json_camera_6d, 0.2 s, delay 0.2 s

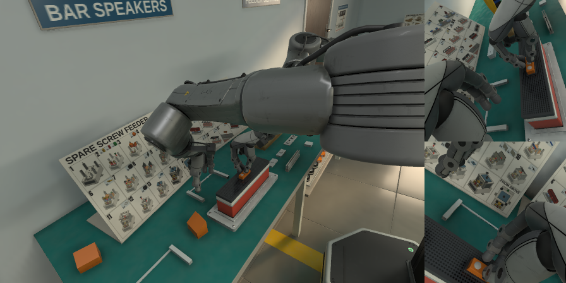R 103 86 734, 10 87 49, -77 -25 59, 3, tips 17 42 134, 26 62 136, 7 60 135, -11 43 71. L -24 100 620, 11 87 49, -25 50 -83, 65, tips 12 -11 134, 26 -91 136, 7 -91 135, -11 -43 71. Base. Camera 565, -11 -87 -49
{"right": {"position": [0.103, 0.086, 0.734], "rotation": [-0.635, 0.437, -0.637, -0.766, -0.247, 0.594], "gripper": 0.003, "thumb": [0.017, 0.042, 0.134], "index": [0.026, 0.062, 0.136], "middle": [0.007, 0.060, 0.135], "ring": [-0.011, 0.043, 0.071]}, "left": {"position": [-0.024, 0.100, 0.620], "rotation": [0.961, 0.028, -0.274, -0.251, 0.498, -0.830], "gripper": 0.065, "thumb": [0.012, -0.011, 0.134], "index": [0.026, -0.091, 0.136], "middle": [0.007, -0.091, 0.135], "ring": [-0.011, -0.043, 0.071]}, "base": [0.000, 0.000, 0.000]}

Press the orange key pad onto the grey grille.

{"right": {"position": [0.105, 0.088, 0.734], "rotation": [-0.635, 0.436, -0.637, -0.766, -0.247, 0.594], "gripper": 0.006, "thumb": [0.017, 0.039, 0.135], "index": [0.026, 0.061, 0.135], "middle": [0.007, 0.061, 0.135], "ring": [-0.011, 0.043, 0.071]}, "left": {"position": [-0.024, 0.100, 0.620], "rotation": [0.961, 0.028, -0.274, -0.251, 0.498, -0.830], "gripper": 0.065, "thumb": [0.012, -0.010, 0.134], "index": [0.026, -0.091, 0.136], "middle": [0.007, -0.092, 0.135], "ring": [-0.011, -0.043, 0.070]}, "base": [0.000, 0.000, 0.000]}
